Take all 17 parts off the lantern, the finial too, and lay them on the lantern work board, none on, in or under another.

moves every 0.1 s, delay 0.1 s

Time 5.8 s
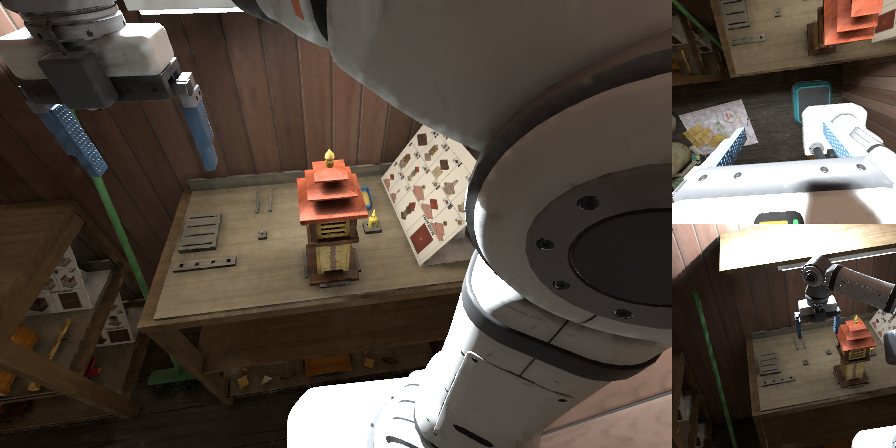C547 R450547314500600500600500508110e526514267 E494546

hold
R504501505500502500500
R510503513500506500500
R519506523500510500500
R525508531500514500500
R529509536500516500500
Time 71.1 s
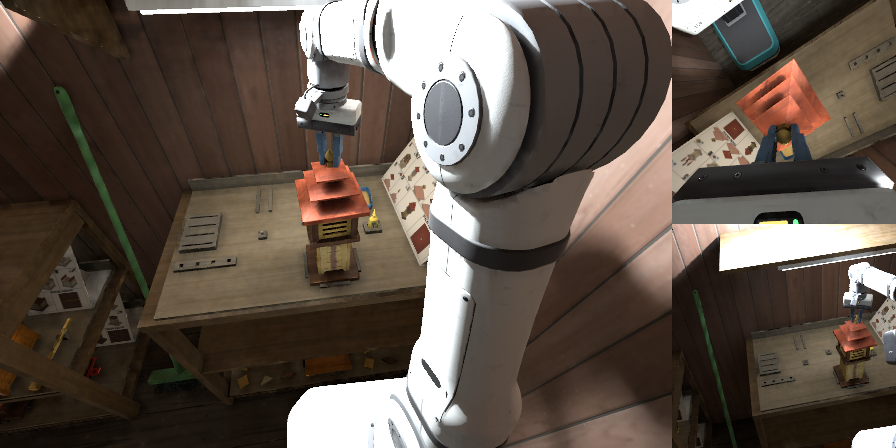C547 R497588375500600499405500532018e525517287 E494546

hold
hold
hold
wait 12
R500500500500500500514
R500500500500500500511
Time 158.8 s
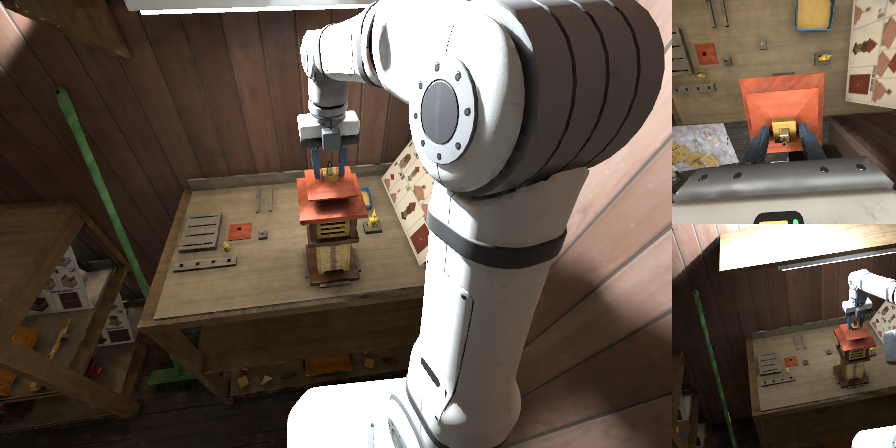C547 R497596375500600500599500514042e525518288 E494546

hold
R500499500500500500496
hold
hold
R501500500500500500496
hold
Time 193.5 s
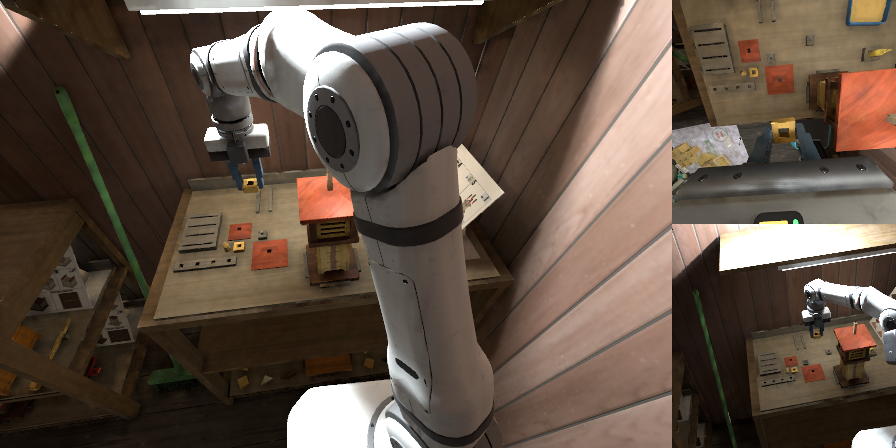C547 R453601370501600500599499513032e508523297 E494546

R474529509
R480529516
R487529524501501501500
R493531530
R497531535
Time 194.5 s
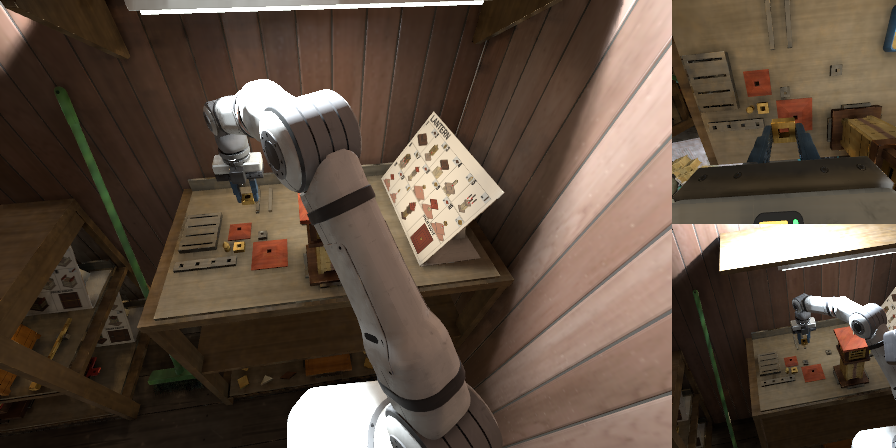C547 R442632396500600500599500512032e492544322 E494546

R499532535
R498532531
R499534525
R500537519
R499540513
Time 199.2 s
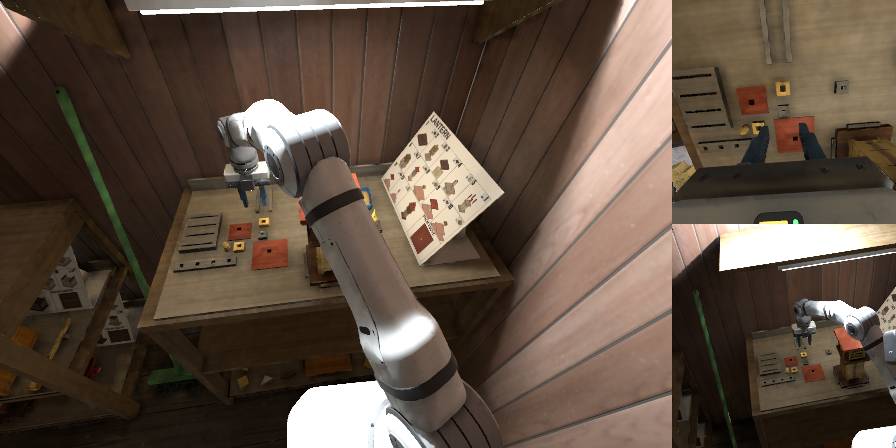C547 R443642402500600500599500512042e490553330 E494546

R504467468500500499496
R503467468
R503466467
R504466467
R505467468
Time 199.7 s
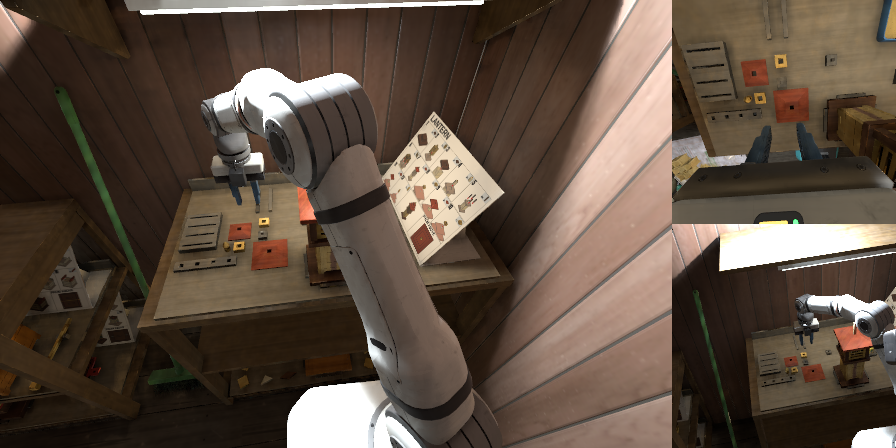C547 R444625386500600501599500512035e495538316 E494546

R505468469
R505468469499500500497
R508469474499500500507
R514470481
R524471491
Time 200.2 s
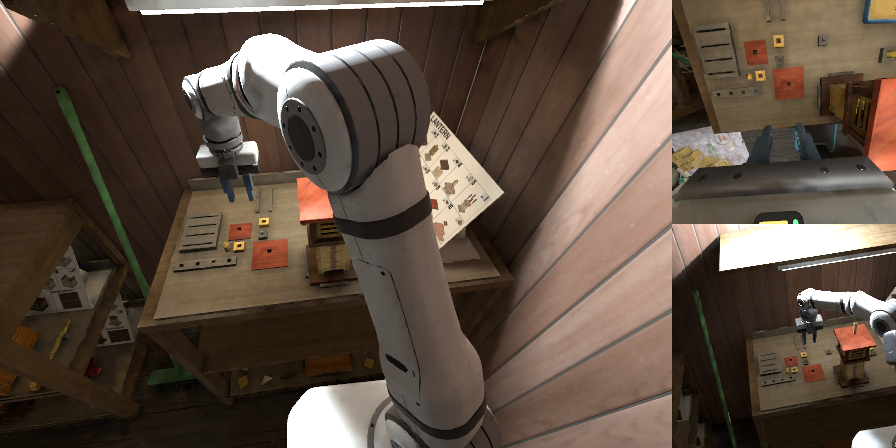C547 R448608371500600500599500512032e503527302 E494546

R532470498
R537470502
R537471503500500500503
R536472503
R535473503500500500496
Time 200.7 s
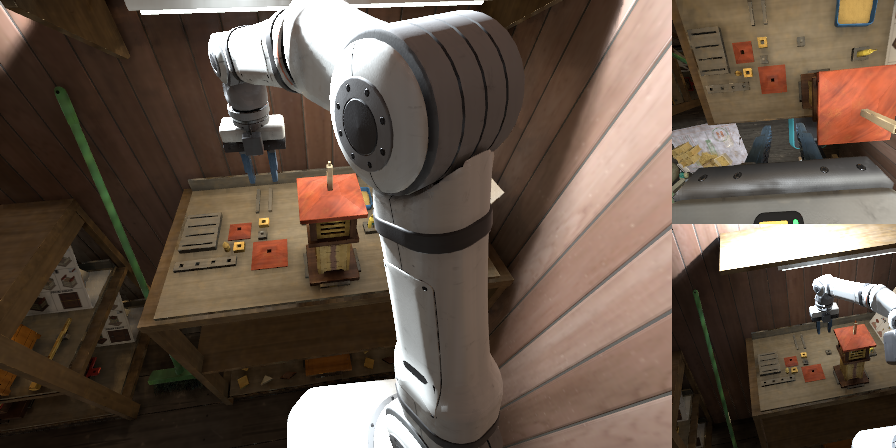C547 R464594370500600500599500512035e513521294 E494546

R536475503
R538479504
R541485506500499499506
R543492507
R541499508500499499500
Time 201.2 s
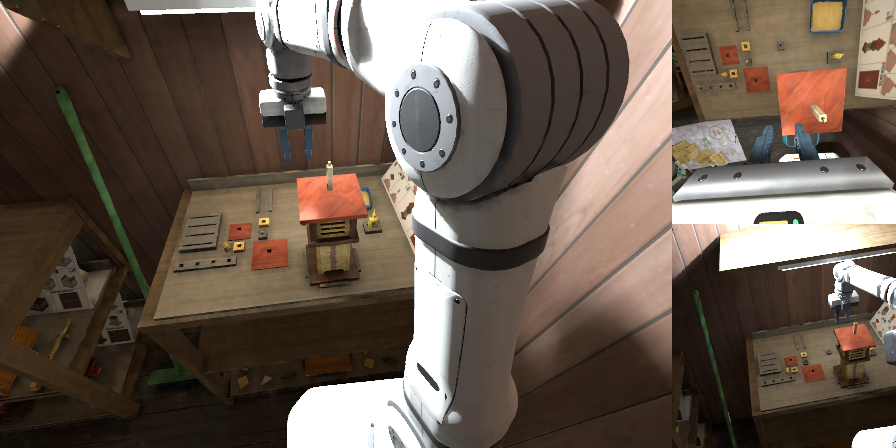C547 R484583372500600500599500513030e521518288 E494546

R537505508500499499500
R525514505
R513522502
R504523500
R501518500
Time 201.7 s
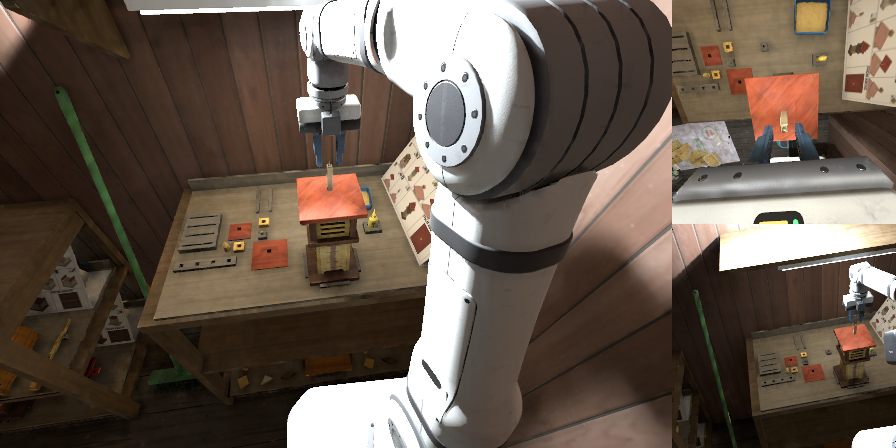C547 R497589375500600500599500514030e525517287 E494546

R500510500
hold
hold
hold
R500505500500500500497
R500511500500500500496
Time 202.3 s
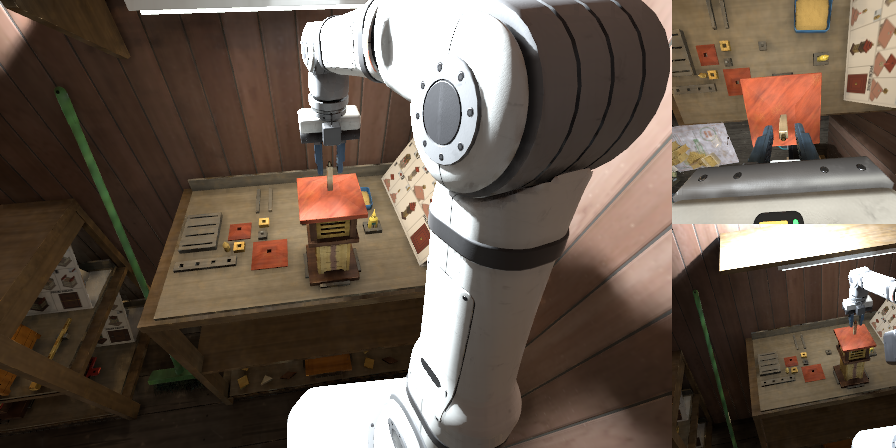C547 R497593375500600500599500514030e525517288 E494546

R499517500500500500496
R499520500
R500517500
R500511500
R500504500
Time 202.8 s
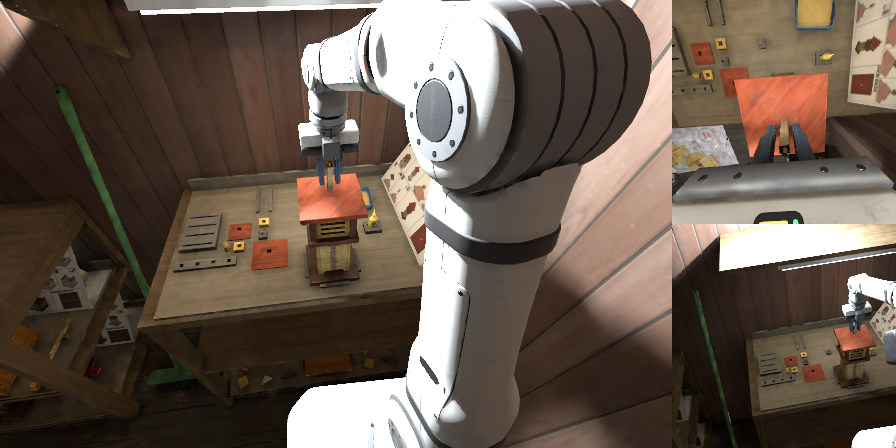C547 R497601375501600500599499514023e525518289 E494546

hold
R500500499500500500503
hold
hold
hold
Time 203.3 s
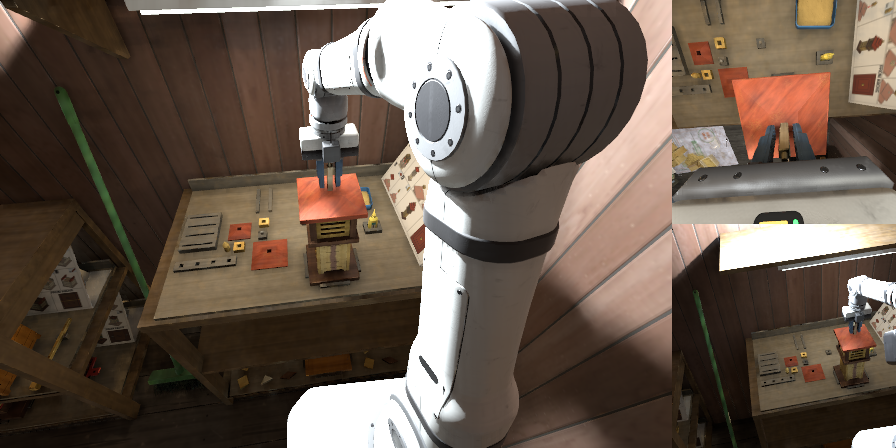C547 R497602375500600500599500514027e524518290 E494546

R500500500500500500496
hold
hold
R500499500500500500492
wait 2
R501500500500500500491
hold
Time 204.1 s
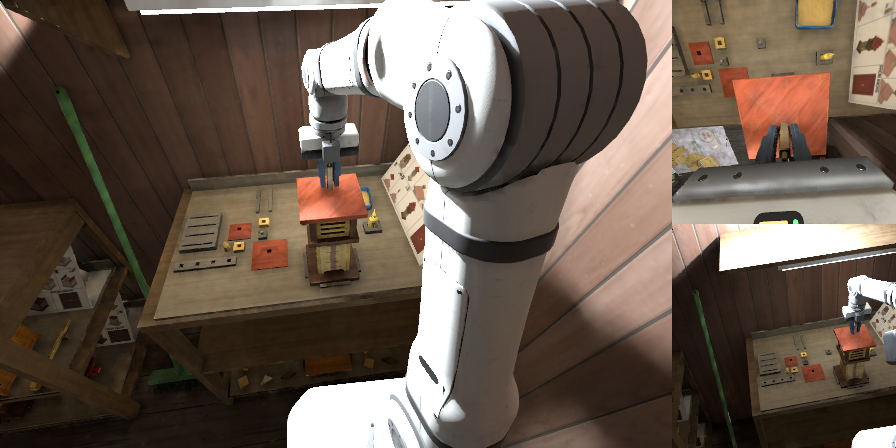C547 R497602375500600500599500514014e524518290 E494546

R500500500500500500495
hold
R500500500500500500495
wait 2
R500499500
R500497499
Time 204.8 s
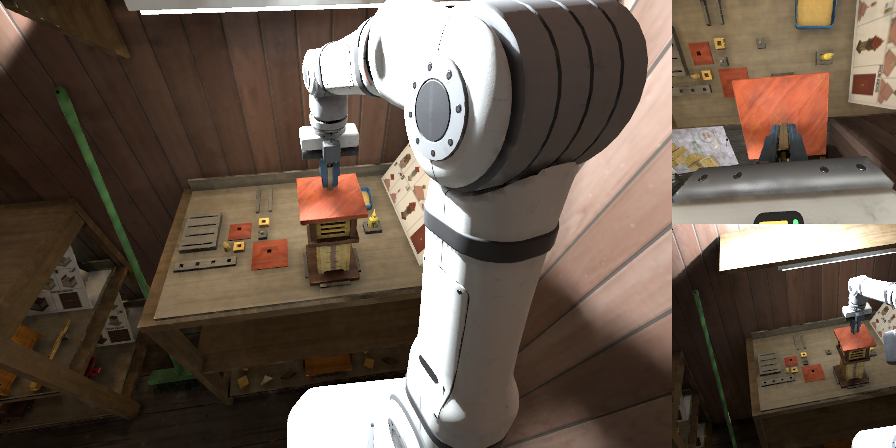C547 R497602375500600500599500514012e524518290 E494546

R500494499
R500492499
R500492500
R500492500
R500492500
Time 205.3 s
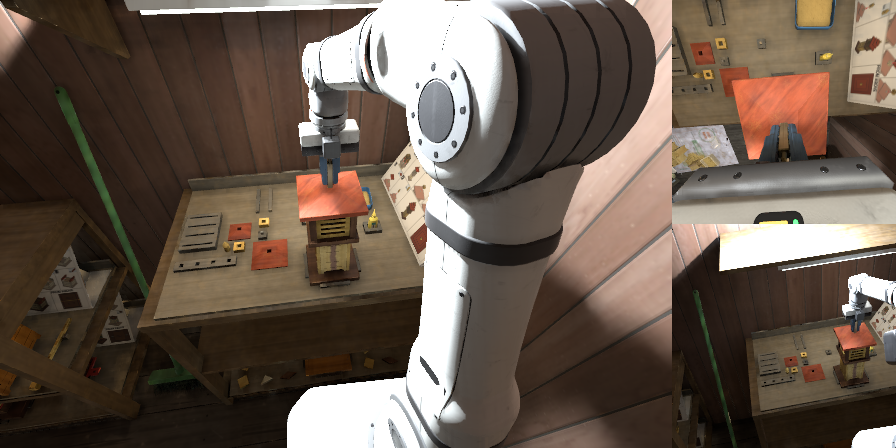C547 R497599375500600500599500514012e525518289 E494546

R500492500
R500493500
R500493500
hold
hold
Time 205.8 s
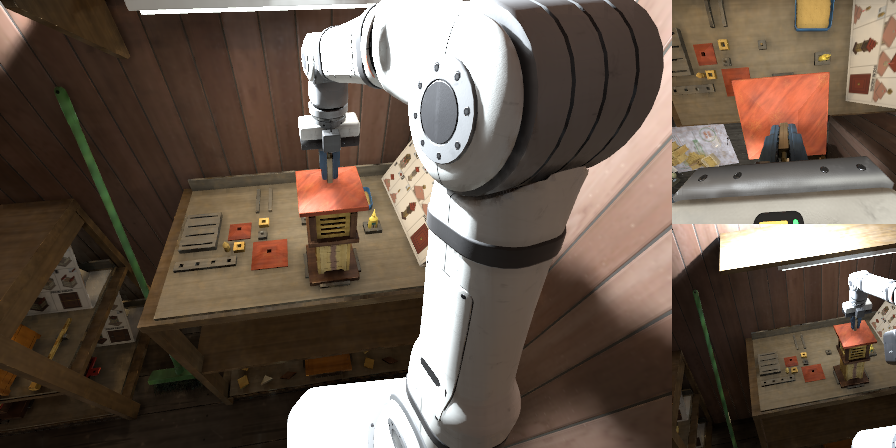C547 R497596375500600500599500514012e525518288 E494546

hold
R500490500
R502482499
R512481499
R524486500
R534492501
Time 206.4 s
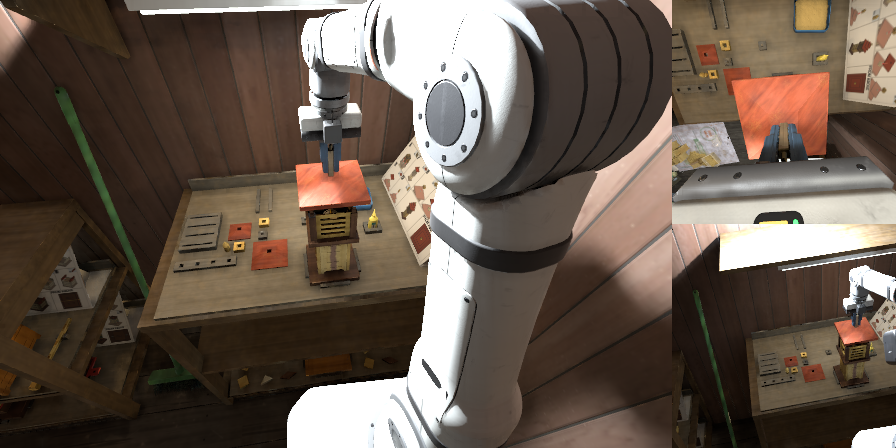C547 R499591374500600500599500514012e526517287 E494546

R539496501
R541498501
R542498501
R542499501
R541499501
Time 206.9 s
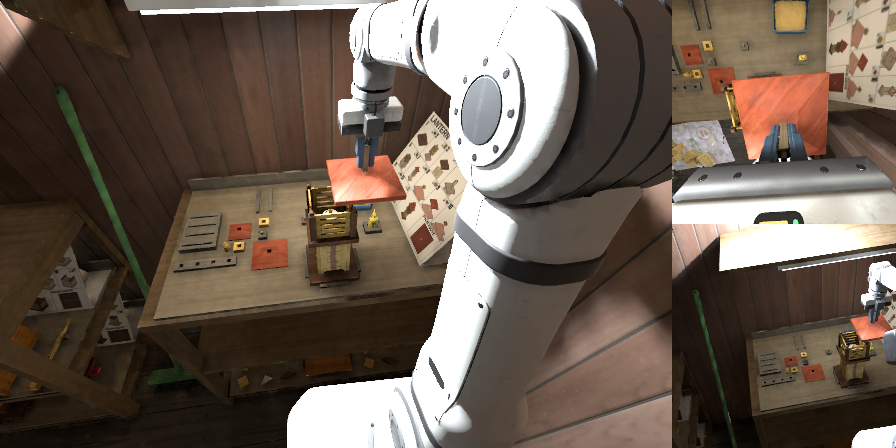C547 R518589375500600500599500514012e530516284 E494546

R539499502
R538501501
R532507501
R525515500
R514525500
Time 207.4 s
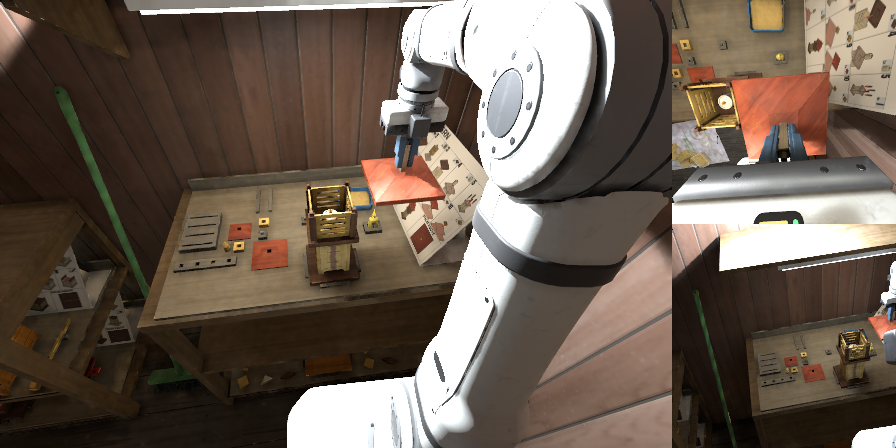C547 R537590375500600500599500514012e534516284 E494546

R506533500
R502537499
R500539498
R500540498
R500540498
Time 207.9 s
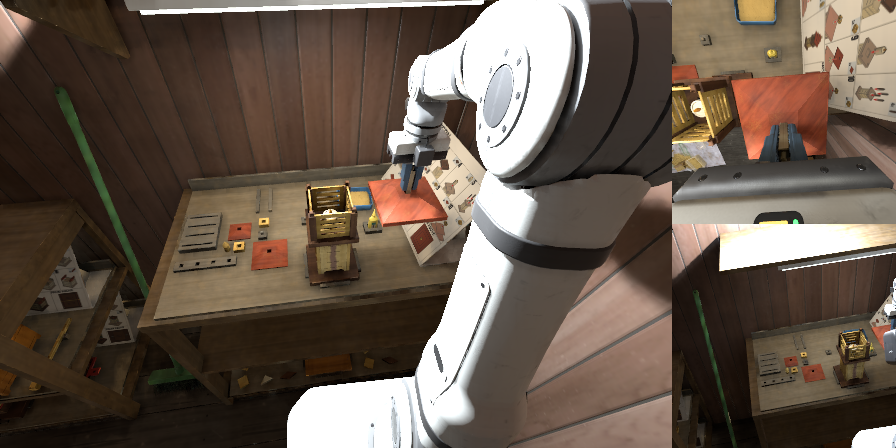C547 R541607375500600500599500514012e535517288 E494546

R500540498
R500540497
R499540497
R498539498
R497539499
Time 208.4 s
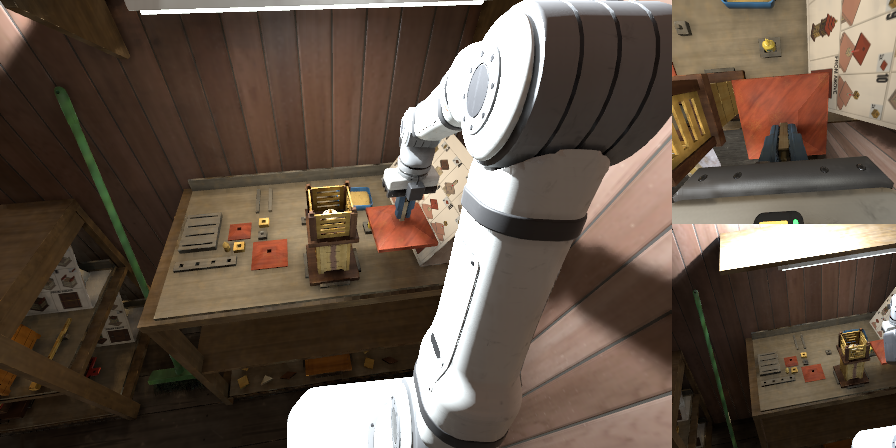C547 R541629374500600500599500514012e535520296 E494546

R496540500
R497540501
R498539500
R499535500
R499531499
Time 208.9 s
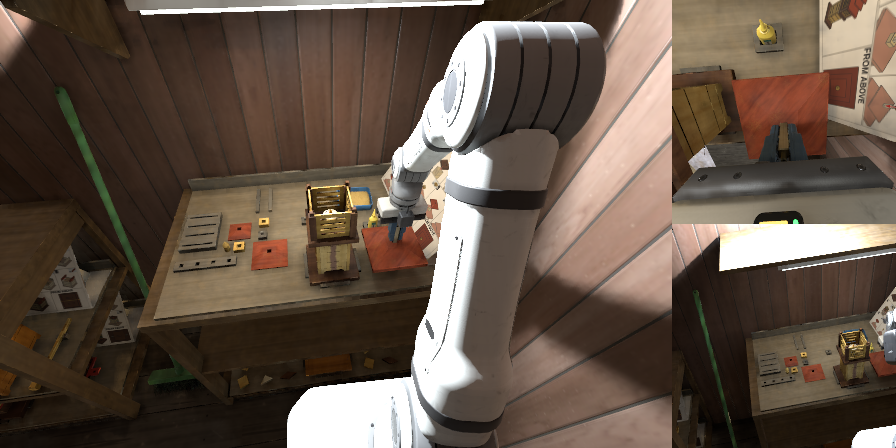C547 R540650374500600500599500514012e536525309 E494546

R500524499
R500516499
R500507499
hold
hold
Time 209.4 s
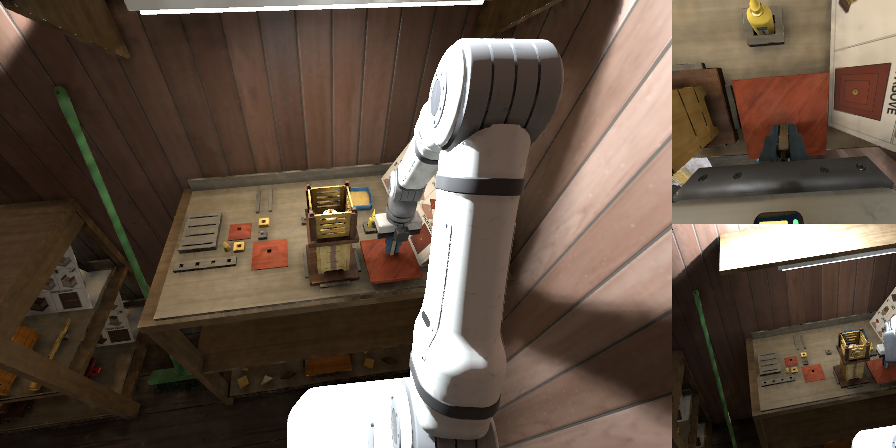C547 R540661374500600500599500514012e536530316 E494546

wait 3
R501500500
R501502500
R500503500
R500502499
R500502499
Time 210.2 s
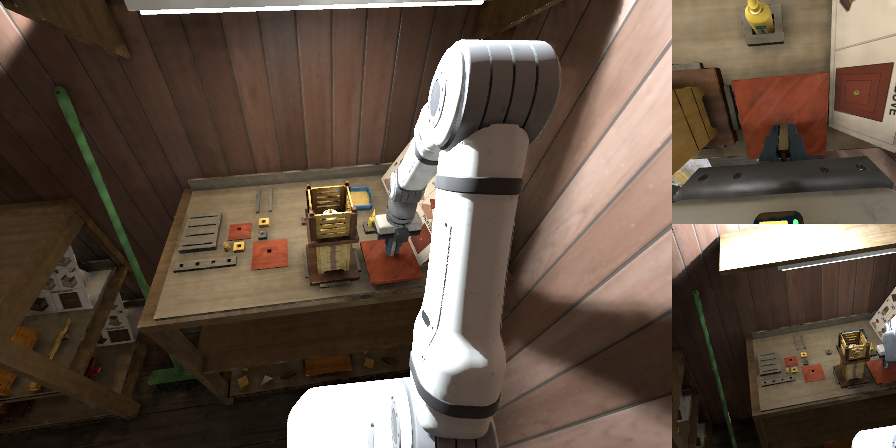C547 R540662374500600500599500514012e536530317 E494546

R500502500
R500503500
R500503500
R501503499
R501502499
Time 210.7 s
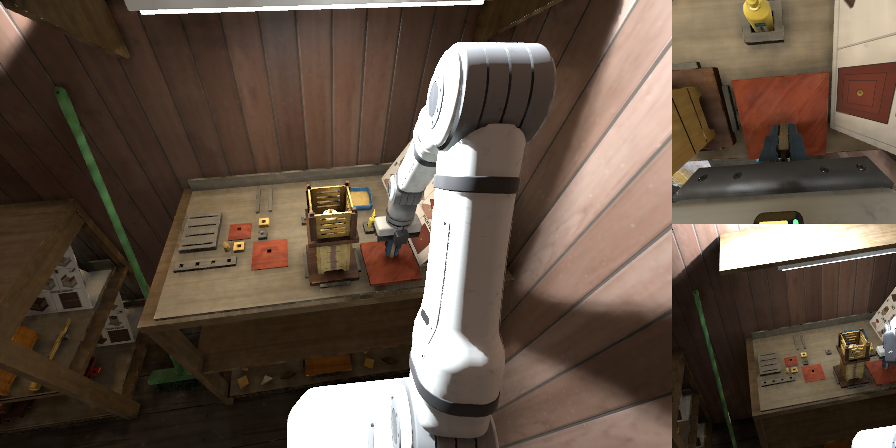C547 R540664374500600500599500514012e536531318 E494546

R500502500
R500502500
R500502500
R500502500
R500502500
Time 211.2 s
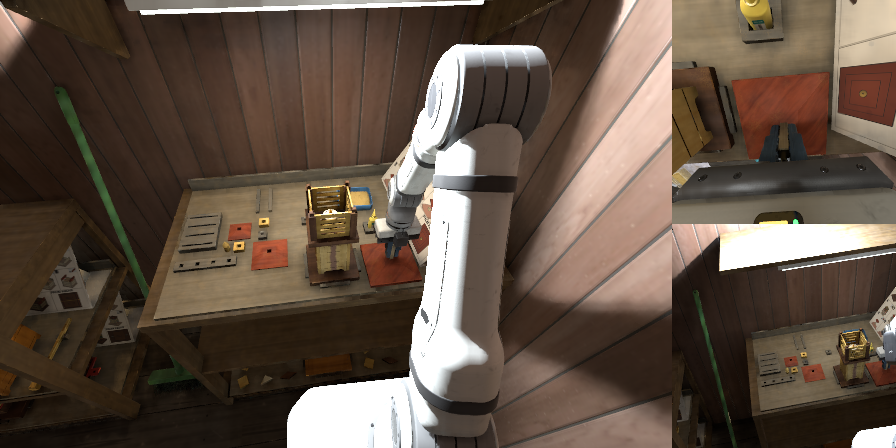C547 R540665374500600500599500514012e537532319 E494546

R500499500
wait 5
R500500500
hold
hold
R500501500500500500514
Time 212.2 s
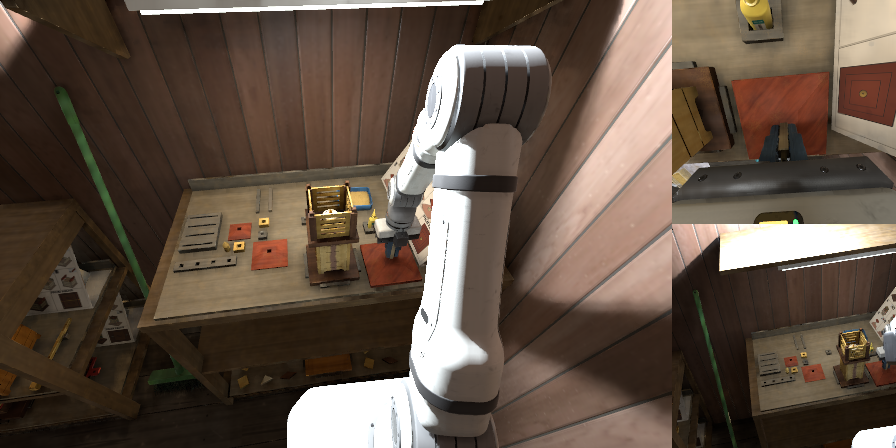C547 R540665374500600500599500514012e537532320 E494546

hold
hold
hold
hold
hold
R500490500
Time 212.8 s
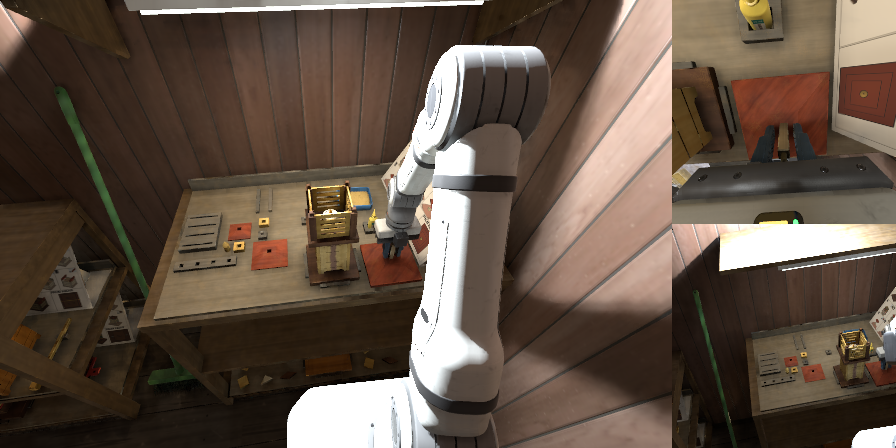C547 R540666374500600500599500514026e537532320 E494546

R500478499
R500466498
R500459498
R500455500
R499455501
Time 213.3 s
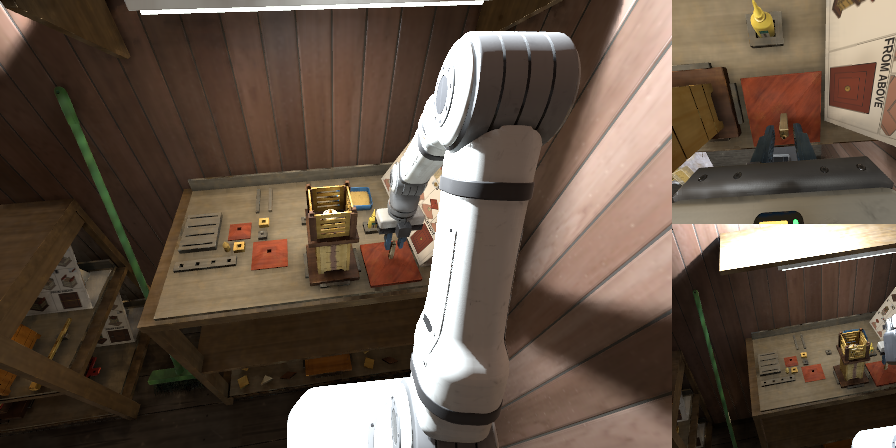C547 R540654374500600500599500514026e536526311 E494546

R498455502
R496455502
R496455502
R496456501
R496456500
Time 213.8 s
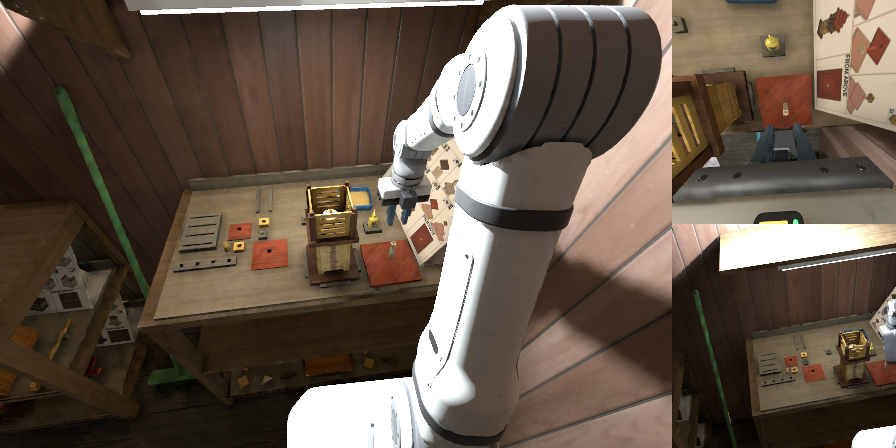C547 R539630374500600501599500514026e535520297 E494546

R495456500
R493457500
R489462500
R481471501
R473481501499500500503
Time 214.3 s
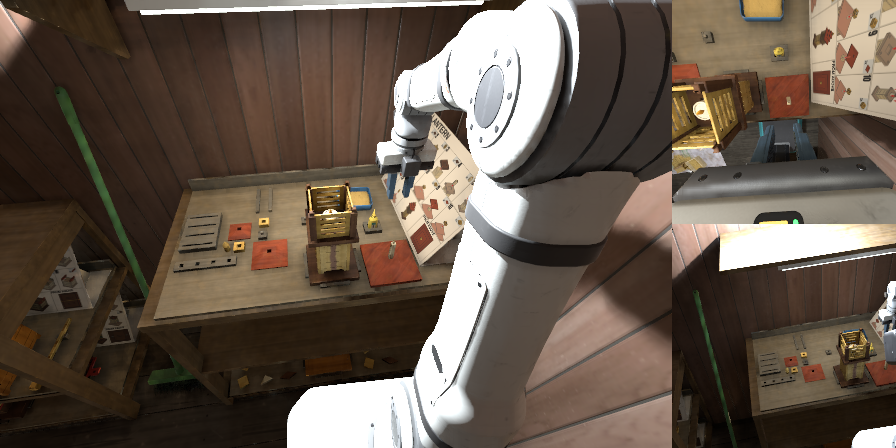C547 R535609374500600501599499514026e533517287 E494546

R464491502
R459498503500500500495
R459500503
R464500501
R473499500
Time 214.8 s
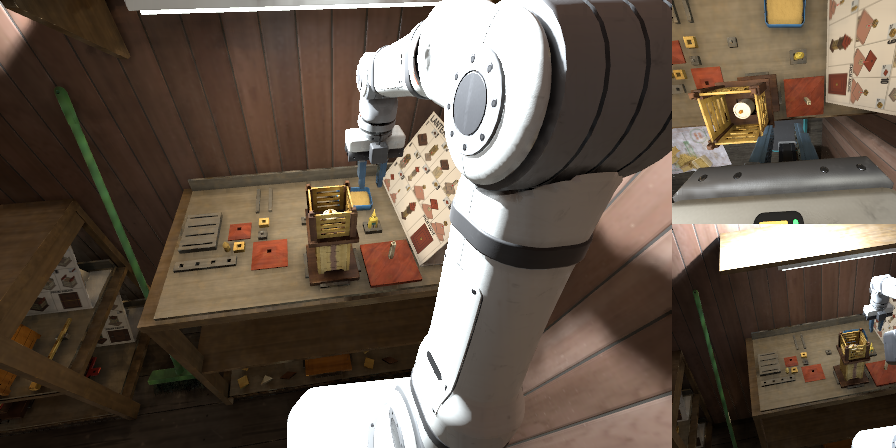C547 R518604376501600500599499514025e530517288 E494546

R481499500
R490499500
R496500500
hold
hold
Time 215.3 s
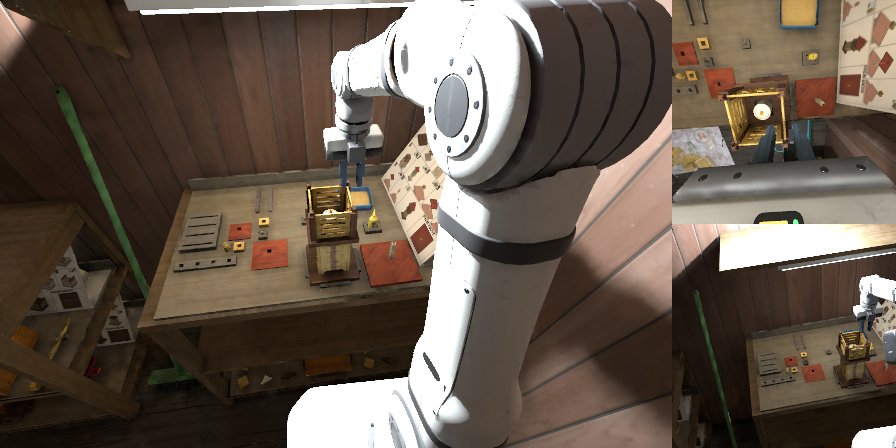C547 R509603376501600500599499514024e527518289 E494546

R500505500500501500503
R500510500500501500496
R499517500
R499520500
R499523500500501500494
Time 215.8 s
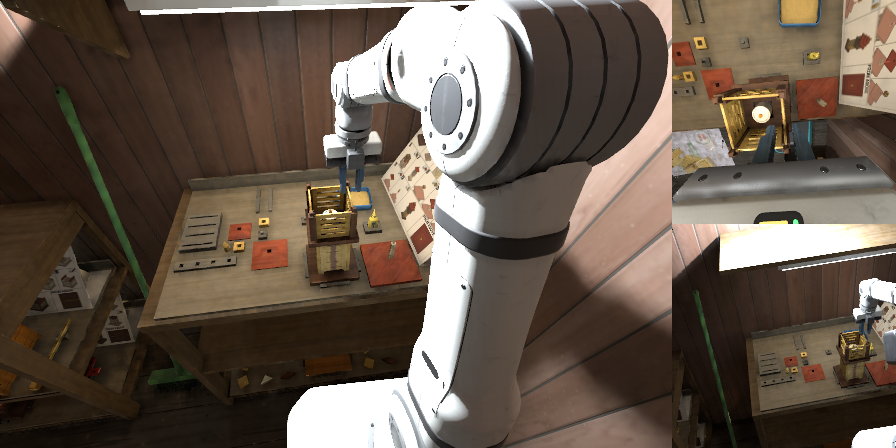C547 R509608376501600500599499513020e527518290 E494546

R499523500500501500496
R499518500
R499511500
R500505501
R500502500
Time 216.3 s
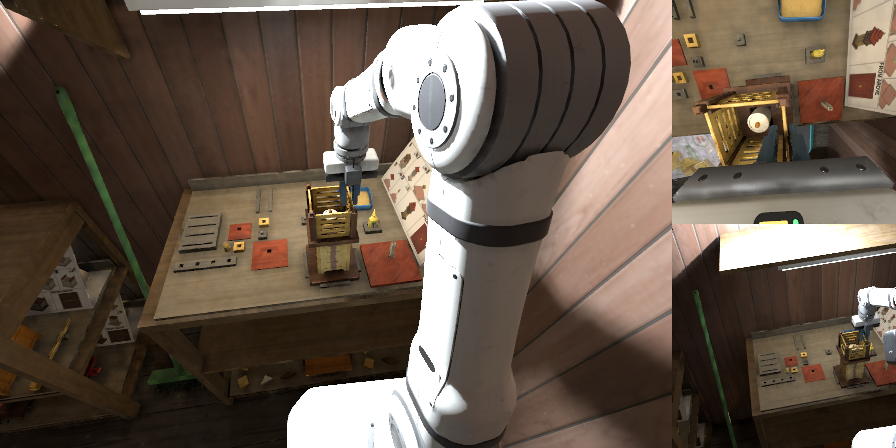C547 R508617376501600500599499512016e526519294 E494546

hold
hold
R502500500500501500500
R503500500
hold
hold
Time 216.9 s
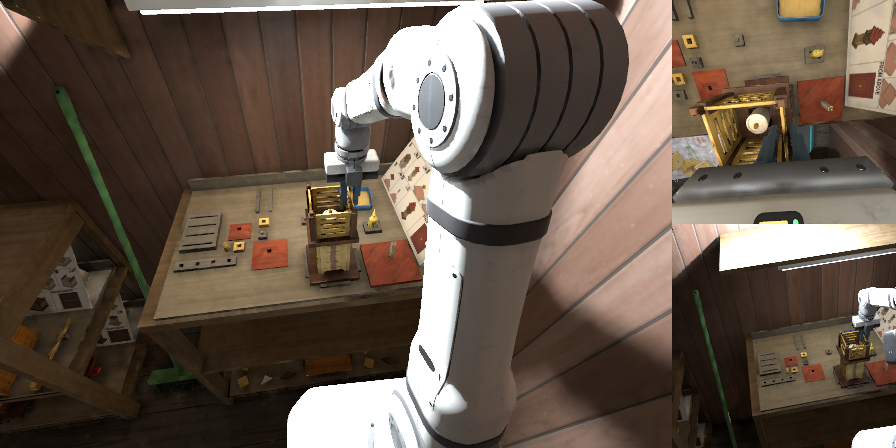C547 R509618376501600500599499511016e526519294 E494546

hold
R500500500500500500496
hold
hold
R500500500500500500497
hold
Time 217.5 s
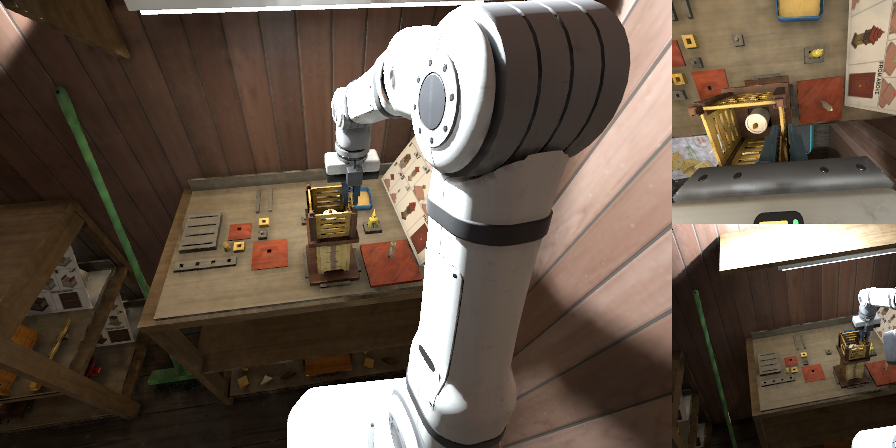C547 R509618376501600500599499511012e526519294 E494546

R500500500500500500497
hold
hold
hold
hold
R500498500
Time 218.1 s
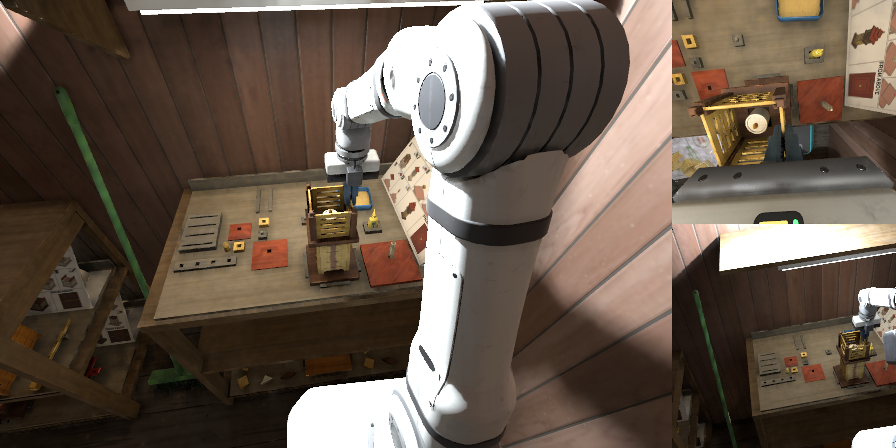C547 R509618376501600500599499511003e526519294 E494546

R500495500
R500493500
R500493500
R499493500
R499493500
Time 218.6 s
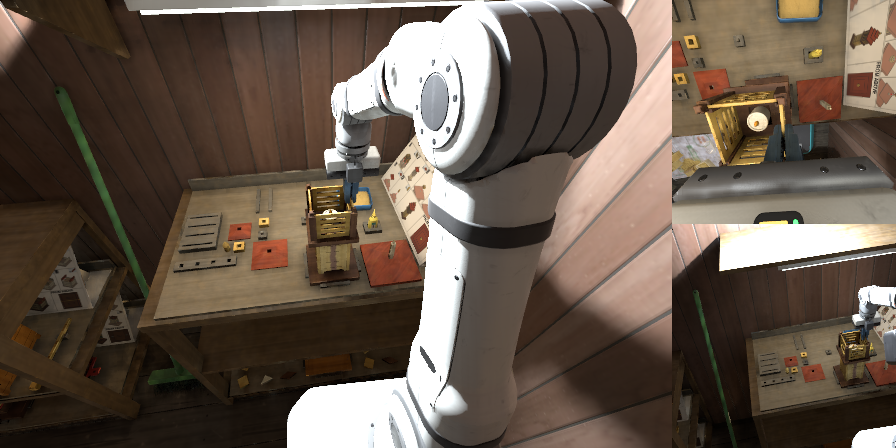C547 R509615376501600500599499511003e527519293 E494546

R500493499
R501494499
R500494500
R500494501
R500494500
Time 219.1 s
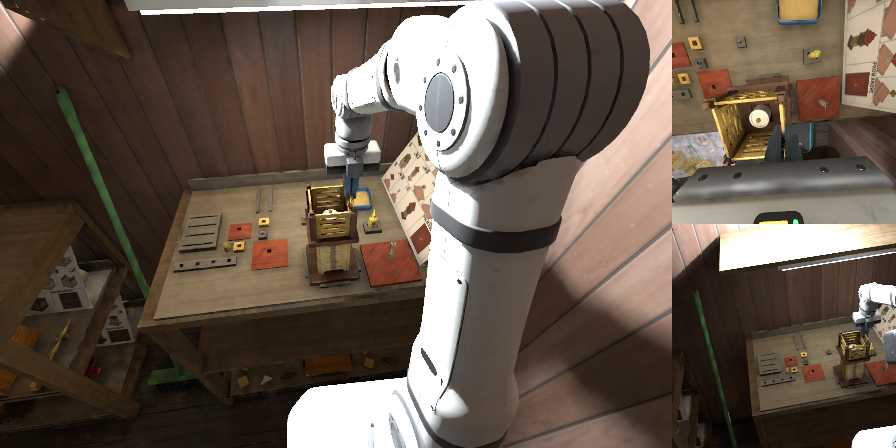C547 R509612376501600500599499511003e527519292 E494546

R500494500
R500496500
hold
hold
R500499500
R500497500
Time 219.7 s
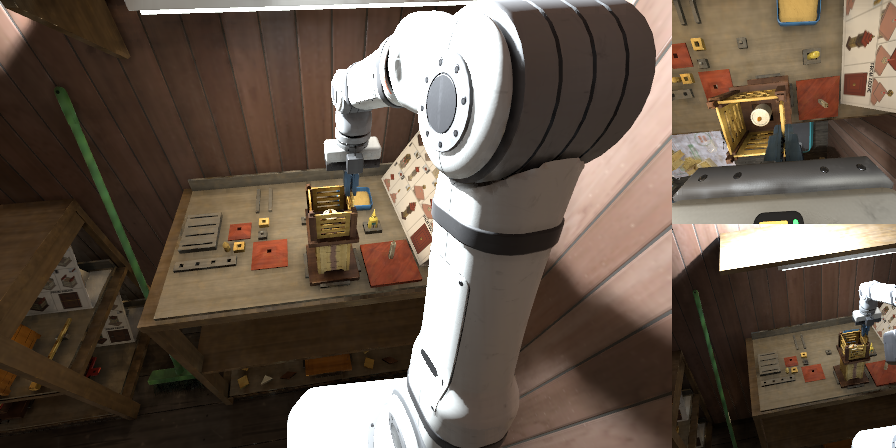C547 R509610376501600500599499511003e527518291 E494546

R500495500
R500494499
R500493499
R500493500
R501494500
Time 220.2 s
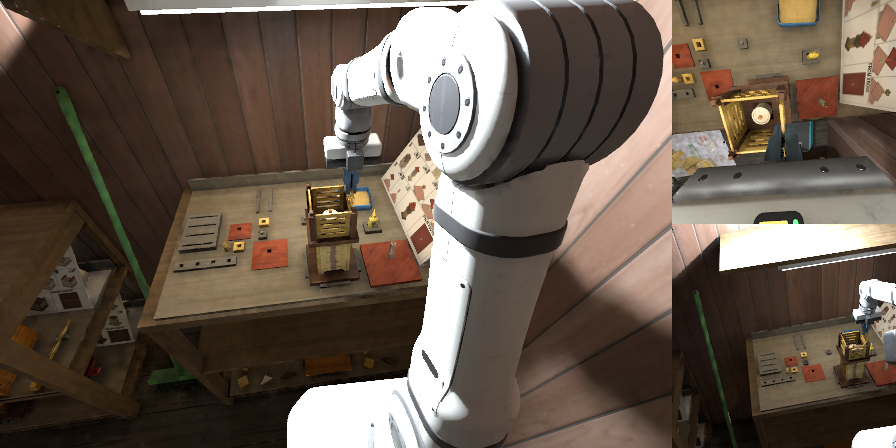C547 R509608376501600500599499511003e527518291 E494546

R500494500
R500493500
R499493501
R500494501
R500494500
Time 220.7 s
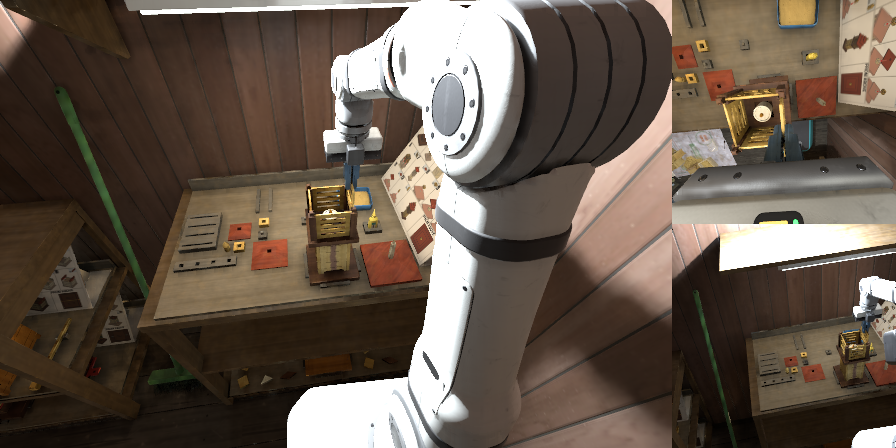C547 R509604376501600500599499511003e527518290 E494546

R500494499
R500493499
R500493500
R500494500
R500494500
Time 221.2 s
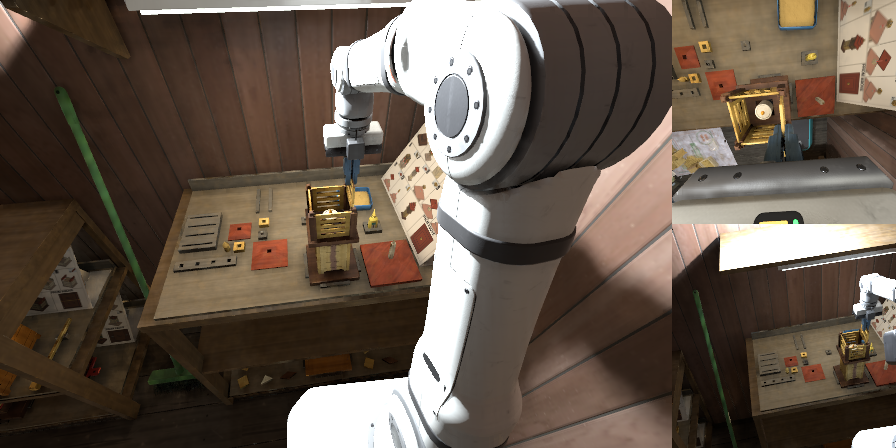C547 R509601376501600500599499511003e527518289 E494546

R500494500
R500493500
R500494500
R500494500
R500494500
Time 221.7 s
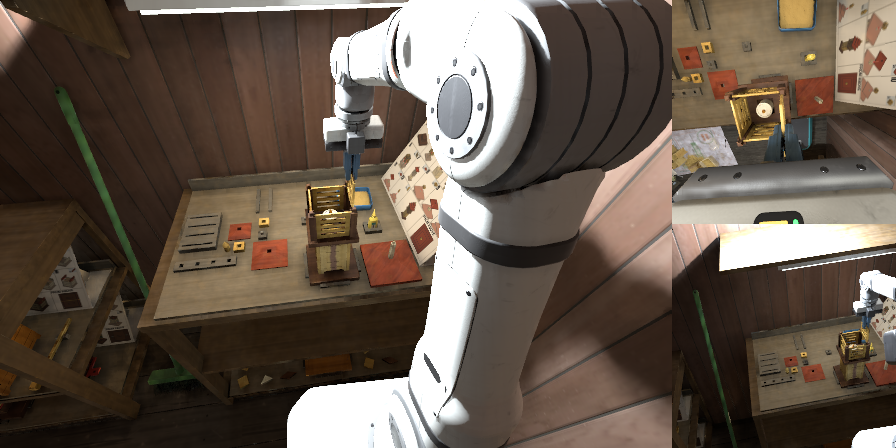C547 R509598376501600500599499511003e528517288 E494546

R500493500
R500493499
R500494499
hold
hold
